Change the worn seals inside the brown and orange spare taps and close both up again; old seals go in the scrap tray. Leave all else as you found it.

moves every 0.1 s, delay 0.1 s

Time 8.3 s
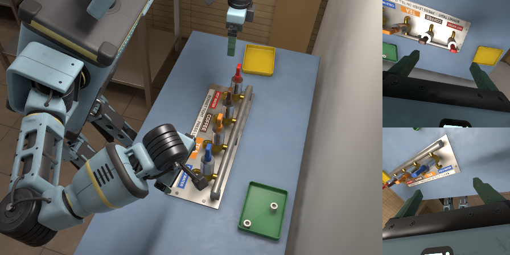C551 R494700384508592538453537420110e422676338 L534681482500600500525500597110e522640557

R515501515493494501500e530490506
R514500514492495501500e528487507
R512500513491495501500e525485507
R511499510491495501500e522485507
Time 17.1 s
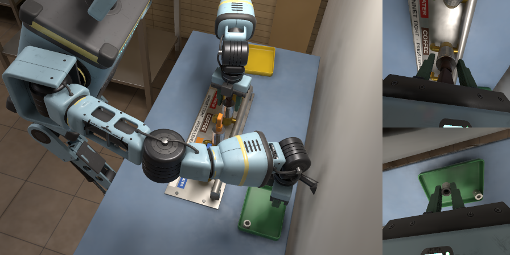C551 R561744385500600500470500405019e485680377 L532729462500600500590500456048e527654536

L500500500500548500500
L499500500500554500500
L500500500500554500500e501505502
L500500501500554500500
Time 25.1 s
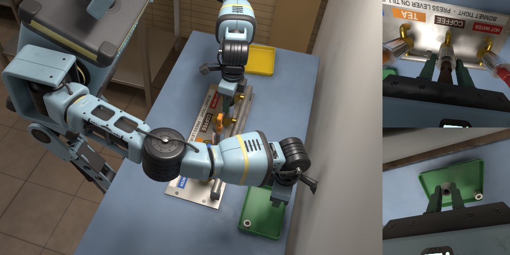C551 R561744385500600500470500405019e485679378 L532729462500600500537500593039e529666538

L500500500500467500500
L500500500501452500500
L500500500501447500500e499493498
L500500500500446500500
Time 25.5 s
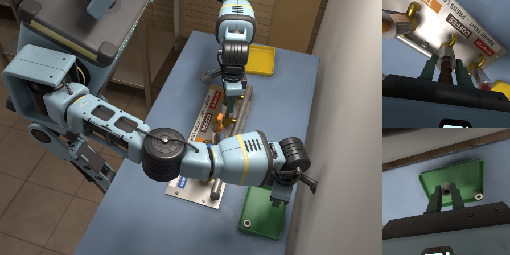C551 R561744385500600500470500405019e485679378 L532729462500600500481500598039e529666538

L500500500501445500500
L500500500501445500500
L500500500501445500500
L500500500501445501500e500496499
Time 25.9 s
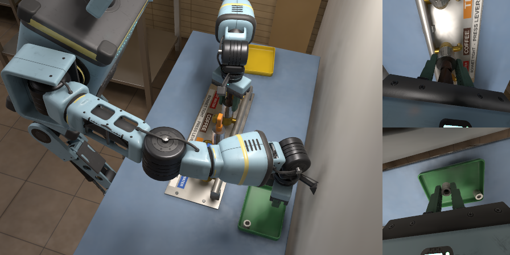C551 R561744385500600500470500405019e485679378 L532729462500600500415500552039e529664538

L500500500501446501500
L500500500501446501500
L500500500501446500500
L500500500500445500500e499493499
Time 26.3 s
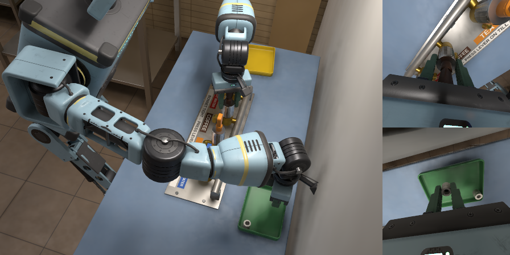C551 R561743385500600500470500405019e485679377 L532729462500600500404500472039e529662537

L500500500500445501500
L500500500501445501500
L500500500501445500500
L500500500500446500500e499494499
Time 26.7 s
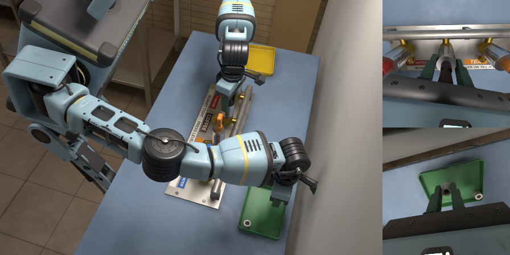C551 R561744385500600500470500405019e485679377 L532729462500600500456500410039e529660537

L500500500500446500500
L500500500501446500500
L500501500501445500500e498491496
L500501500501445500500
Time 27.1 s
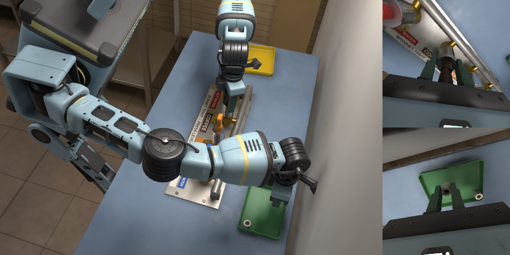C551 R561744385500600500470500405019e485679377 L532729462500600500537500407039e528658537

L500501500501446501500
L500501500501450501510
L500501500501476501509
L500501500501507501500
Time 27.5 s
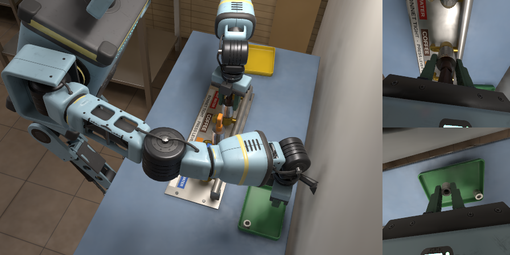C551 R561744385500600500470500405019e485679378 L532729462500600500590500456046e527654536

L500500500500531500500
L500499500500547500500
L500499500500554500500
L500500500499555500500e501504502
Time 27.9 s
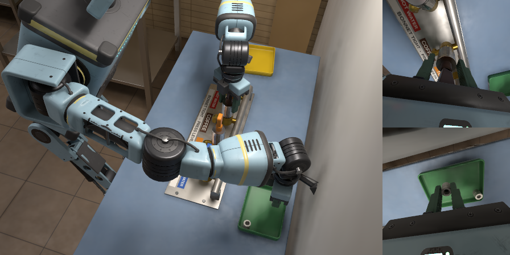C551 R561744385500600500470500405019e485679378 L532729462500600500556501417048e528656536

L500500500499554500500
L500500500500554500500
L500500500500555500500
L500500500499555500500
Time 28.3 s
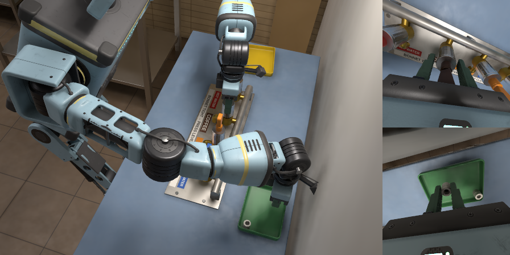C551 R561744385500600500470500405019e485679378 L532729462500600501476500403048e528659537

L500500500499555500500e501504502
L500501501500554500500
L500500500500554500500
L500498499499555500500e500502501
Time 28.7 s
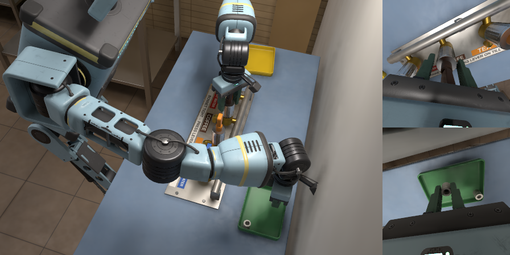C551 R561744385500600500470500405019e485680377 L532729462500600501412500452048e529661537

L500500500499555500500
L500500500499555500500
L500502500500554500500
L500500500500554500500e500501500
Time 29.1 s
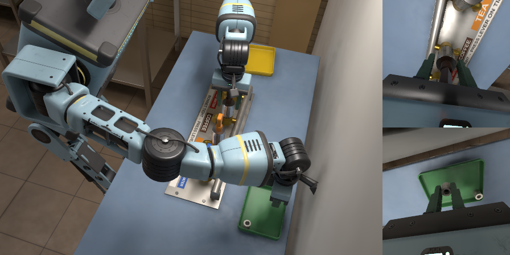C551 R561744385499600500470500405019e485679378 L532729462499600500406499533048e529663538

L500500500499555500500
L500500500499555500500
L500500500500555500500
L500500500500555500500
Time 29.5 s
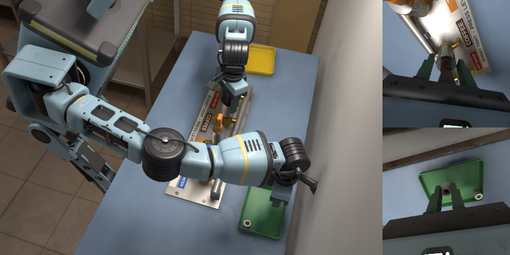C551 R561744385500600500470500405019e485679378 L532729462500600500461500592048e529665538

L500500500499554500500e500500500
L500500500499554500500
L500499500500555499500
L500500500500551500500
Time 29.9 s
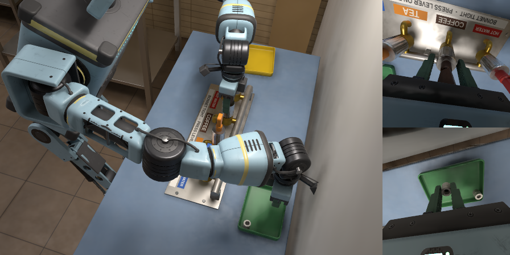C551 R561743385500600500470500405019e485679378 L532729462500600500542500591048e529665538

L500500500500531500500
L500500500500510500500
L500500500
L500500500500500500500
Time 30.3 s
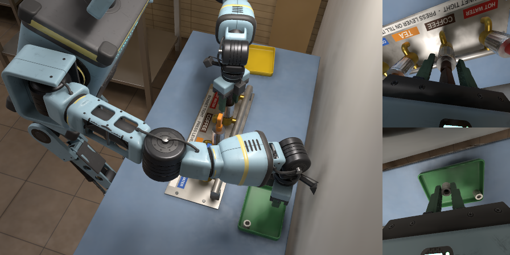C551 R561744385500600500470500405019e485679378 L532729462500600500573500568048e529667538

hold
L500500500500499500481
L500500500500492500500
L500500500500483500500
L500500500500468500500
L500500500500455500500e500496500
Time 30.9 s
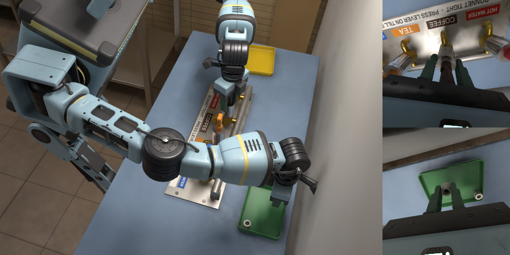C551 R561744385500600500470500405019e485679378 L532729462500600500564500577038e529667538

L500500500500451500500
L500500500501450500500
L500500500501449500500
L500500500501449500500e499494499
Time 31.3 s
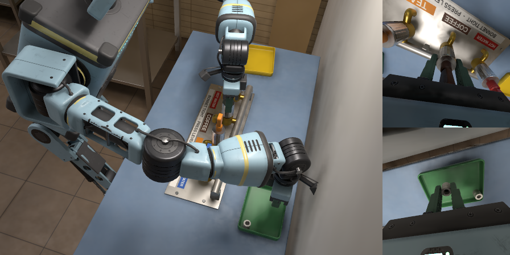C551 R561744385500600500470500405019e485679377 L532729462500600500498500600038e529665538

L500500500501449500500
L500500500501449500500
L500500500501449501500
L500500500501450501500
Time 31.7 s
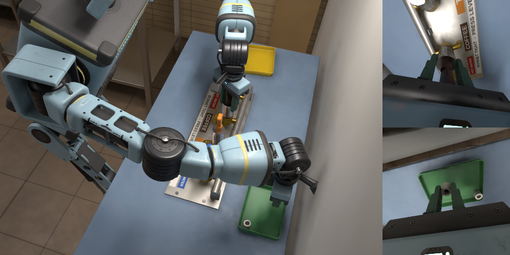C551 R561744385500600500470500405019e485679378 L532729462500600500428500570038e529664538

L500500500501450500500e499493499
L500500500501449500500
L500501500501449500500
L500501500500449501500
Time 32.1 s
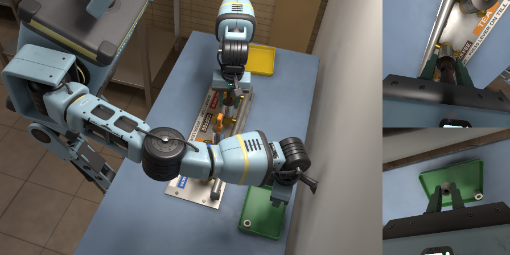C551 R561743385500600500470500405019e485679378 L532729462500600500400500500038e529662537

L500501500500449501500
L500501500500449500500e499493498
L500501500501449500500
L500501500501449501500
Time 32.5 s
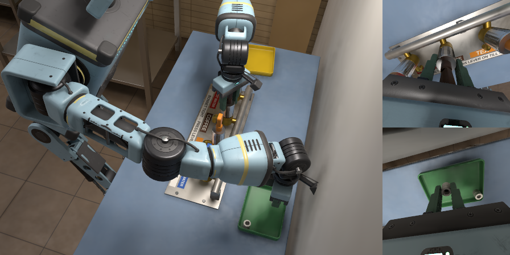C551 R561744385500600500470500405019e485679378 L532728462500600500429500430038e529660537

L500500500500450500500
L500500500500450500500
L500500500501449500500
L500499500501449500500e499493498
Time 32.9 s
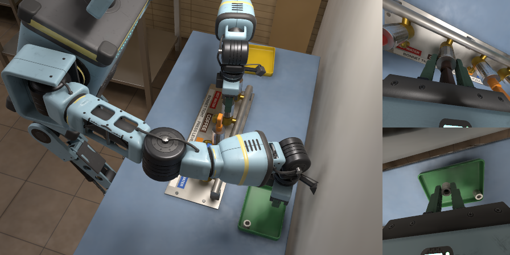C551 R561744385500600500470500405019e485679378 L532728462500600500498500400038e528658537

L500499500501449500500
L500498500501453500500
L500497500500471500500
L500498501
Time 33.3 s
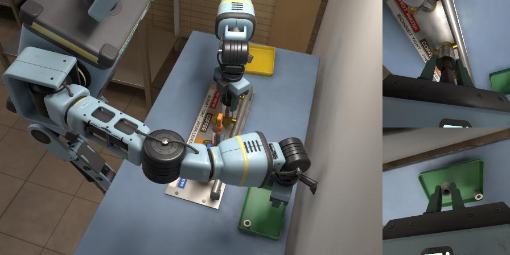C551 R561743385500600500470500405019e485680377 L532728461500600500567500426038e528656536

hold
L500499500500500500500
hold
hold
L500496500
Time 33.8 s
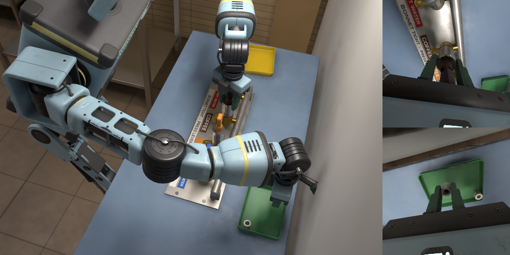C551 R561744385500600500470500405019e485680377 L532728462500600500574500432038e528655536

L500492500
L500488500
L500485500
L500482500
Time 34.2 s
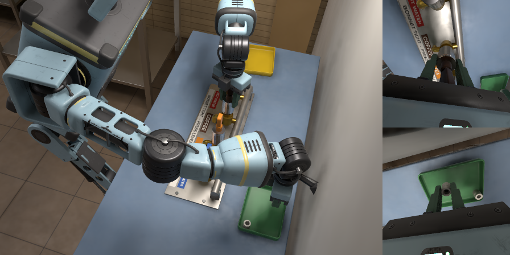C551 R561744385500600500470500405019e485680377 L532724462500600500574500432038e527654537

L498482501
L489486504500502500500e497488504
L477492507501505500500
L466497510500509500500
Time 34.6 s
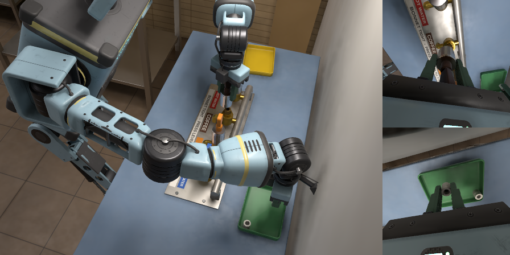C551 R561743385500600500470500405019e485679377 L529717463500600500572500431038e526650538

L460504513500513501500
L467516511500515501500
L477531508500515500500
L487541504500515500500
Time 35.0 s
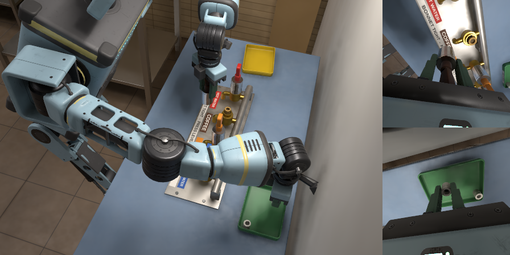C551 R561744385500600500470500405019e485679377 L514722468500600500557500418038e526649541

L496544501500513501500
L499542500500510501500e504522492
L500536500500507500500
L500524499
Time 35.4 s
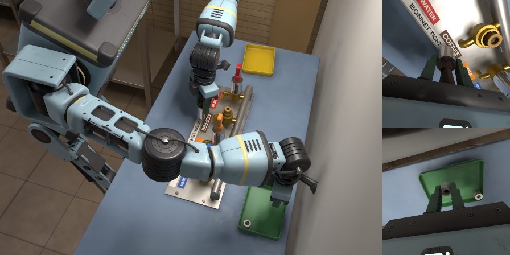C551 R561743385500600500470500405019e485679377 L512740468499600501541501409038e529659539

L500514500
L500507500
L500506500499500500517
hold
